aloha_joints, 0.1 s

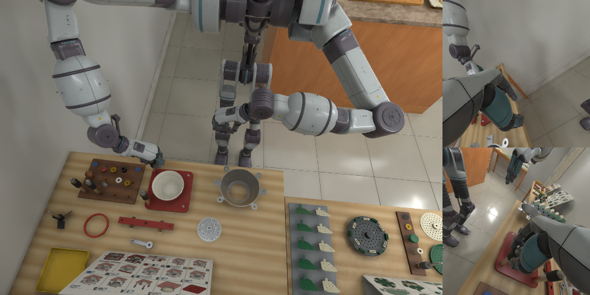R joints -39 129 8 104 -8 37 66, 535 -369 132, -2 0 -100, 3 100 0, 20, tips 21 37 154, 34 78 155, 9 77 155. L joints 75 38 -80 133 70 -61 0, 380 -79 197, -1 -3 -100, 3 100 -3, 23, tips 21 -28 153, 22 -88 154, 9 -54 93. Torso joints 543. Base. Camera 996 -63 1113, -50 -2 -87, -10 99 3
[1.314, 0.667, -1.391, 2.324, 1.223, -1.058, -0.005, 0.19, 0.021, -0.028, 0.153, 0.022, -0.088, 0.154, 0.009, -0.054, 0.093, -0.688, 2.254, 0.135, 1.815, -0.132, 0.652, 1.151, 0.17, 0.021, 0.037, 0.154, 0.034, 0.078, 0.155, 0.009, 0.077, 0.155, 0.543, 0.000, 0.000, 0.000]

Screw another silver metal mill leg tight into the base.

[1.312, 0.669, -1.391, 2.323, 1.225, -1.056, -0.008, 0.20, 0.021, -0.028, 0.153, 0.022, -0.089, 0.154, 0.009, -0.054, 0.093, -0.575, 2.191, 0.025, 1.975, 0.037, 0.252, 1.387, 0.02, 0.022, 0.048, 0.151, 0.033, 0.073, 0.153, 0.008, 0.073, 0.153, 0.543, 0.000, 0.000, 0.000]
